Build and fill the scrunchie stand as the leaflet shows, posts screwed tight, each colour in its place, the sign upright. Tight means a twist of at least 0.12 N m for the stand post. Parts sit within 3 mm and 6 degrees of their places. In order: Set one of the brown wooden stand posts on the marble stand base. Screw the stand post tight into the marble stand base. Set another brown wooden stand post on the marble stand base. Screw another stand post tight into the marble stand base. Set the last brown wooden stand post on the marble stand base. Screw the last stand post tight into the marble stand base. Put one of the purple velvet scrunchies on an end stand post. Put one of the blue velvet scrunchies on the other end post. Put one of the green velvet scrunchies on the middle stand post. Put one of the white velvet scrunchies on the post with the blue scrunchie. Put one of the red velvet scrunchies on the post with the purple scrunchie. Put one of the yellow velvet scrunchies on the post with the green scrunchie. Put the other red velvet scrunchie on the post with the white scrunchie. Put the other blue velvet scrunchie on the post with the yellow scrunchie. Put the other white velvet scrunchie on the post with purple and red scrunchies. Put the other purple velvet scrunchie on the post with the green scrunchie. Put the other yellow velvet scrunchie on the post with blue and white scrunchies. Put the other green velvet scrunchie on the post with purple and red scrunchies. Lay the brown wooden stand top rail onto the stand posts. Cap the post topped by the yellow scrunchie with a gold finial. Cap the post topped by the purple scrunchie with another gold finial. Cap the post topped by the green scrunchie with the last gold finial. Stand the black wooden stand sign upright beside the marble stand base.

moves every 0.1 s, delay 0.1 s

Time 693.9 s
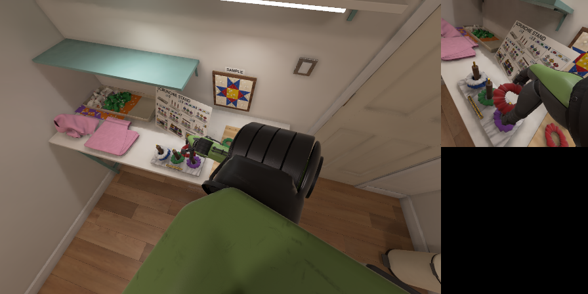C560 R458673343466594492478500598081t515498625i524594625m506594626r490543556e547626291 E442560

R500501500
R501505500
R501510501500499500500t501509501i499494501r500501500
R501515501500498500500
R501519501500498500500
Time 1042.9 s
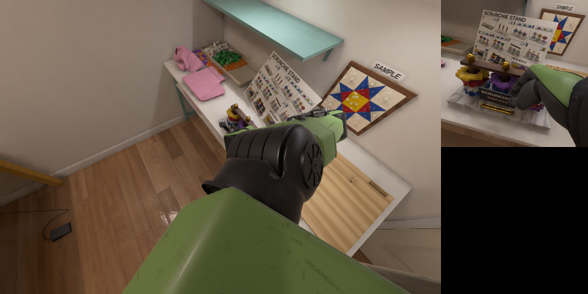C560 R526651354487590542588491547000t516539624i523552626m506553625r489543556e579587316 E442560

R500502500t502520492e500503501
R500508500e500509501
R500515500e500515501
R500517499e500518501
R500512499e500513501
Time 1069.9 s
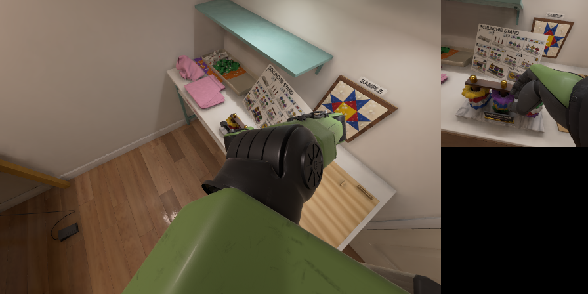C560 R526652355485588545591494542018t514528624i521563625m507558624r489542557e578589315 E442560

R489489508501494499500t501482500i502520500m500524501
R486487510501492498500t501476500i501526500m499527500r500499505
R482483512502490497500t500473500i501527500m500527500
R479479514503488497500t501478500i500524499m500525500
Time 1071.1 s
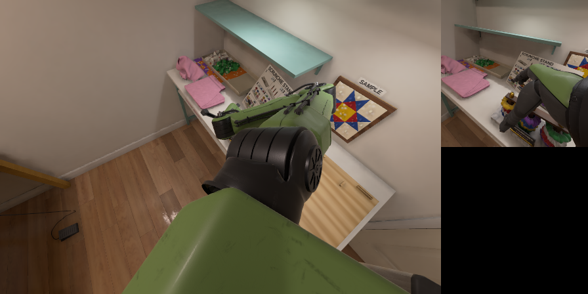C560 R504630367477586546563477574096t515488623i523606624m507606625r490540566e570576332 E442560

R496495501
hold
hold
R500500500
hold
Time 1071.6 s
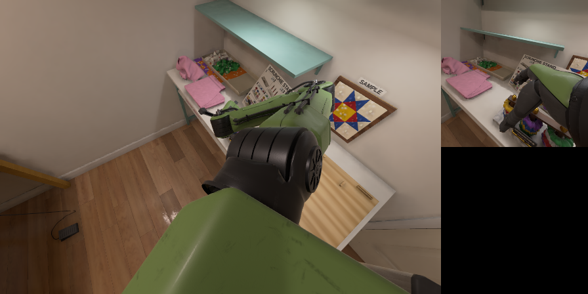C560 R503629368477586546562476575096t515488623i523606624m507606625r490540566e569576333 E442560

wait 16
Rt503502501i501502499
Rt531521502i501512495m499507499r500499505
Rt556551491i502522488m499523494r499506530
Rt556579471i502532477m498538484r495544553
Rt522590454m498534483r488596533
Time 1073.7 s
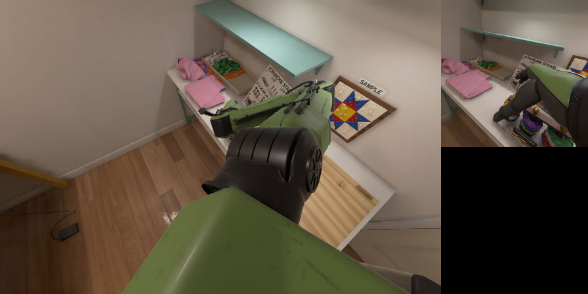C560 R503629368477586546562476575089t558517622i525620617m506621623r491540584e569576333 E442560

Rt490570459m499523484r492595505
Rm499511490r498560483
Rt488513492i501504496m500504496r502517488
Rt494502502i502497502m500482513r502500500
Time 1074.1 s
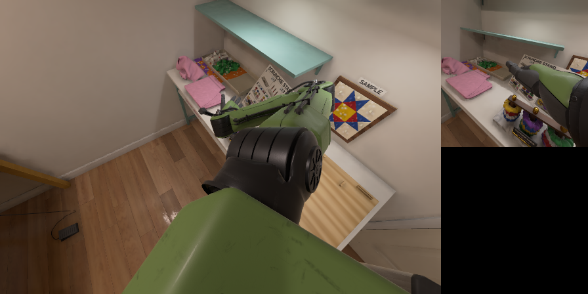C560 R503629368477586546562476575031t562599577i526638604m504651604r481638604e569576333 E442560

Rt492492511i503489509m500424520r504456518
Rt484485516i503478516m501392484r507409498
Rt476481514i502482512m501412447r507407460
Rt480487507m501459445r505443438
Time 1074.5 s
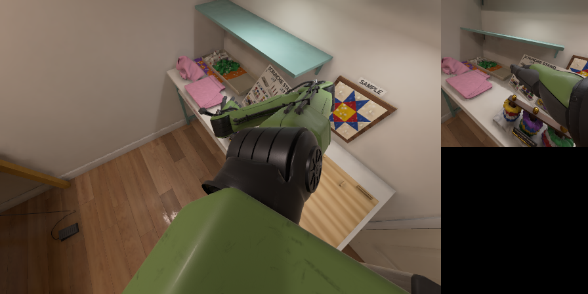C560 R503629368477586546562476575000t549590590i529624615m505558612r487571617e569576333 E442560

Rt488492503i499490505
Rt495497501m500500493
Rt499497501m500501494
R499502500t500498500
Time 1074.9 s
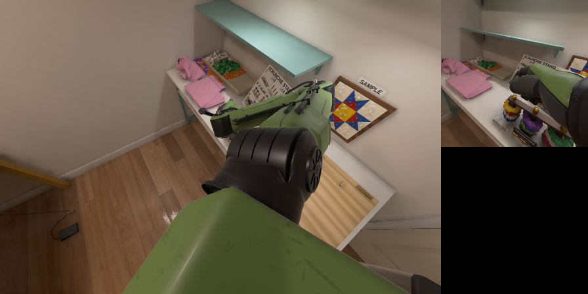C560 R503629368477586546562476575000t532580595i529611621m505539568r490537559e569576333 E442560

R499508500i500499500e500507501
R500516499e500515501
R500523499e500520500
R499527500e501525499
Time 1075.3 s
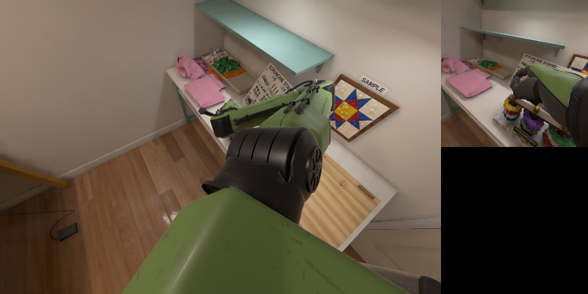C560 R503628368477586546562476575000t533578595i528610622m505540564r490537559e569577333 E442560

R499528500e501525498
R499526499e501524499
R499522499e500522500
R499515499e499519502
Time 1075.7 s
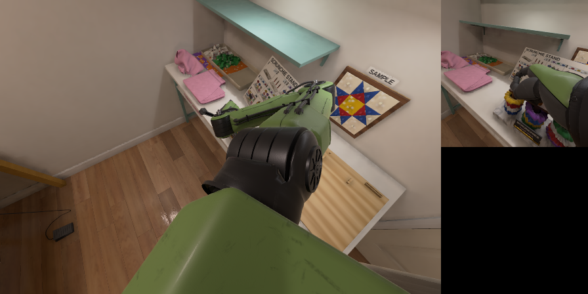C560 R503630368477586546562477575000t533578595i528610622m505540564r490537559e569578332 E442560

hold
hold
hold
hold
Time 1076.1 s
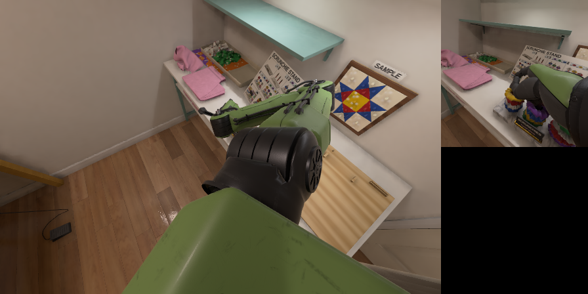C560 R503628368477586546562476575000t533578595i528610622m505540564r490537559e569576333 E442560

hold
R501503501499501500500
R503506501499503499500
R506508501498505499500
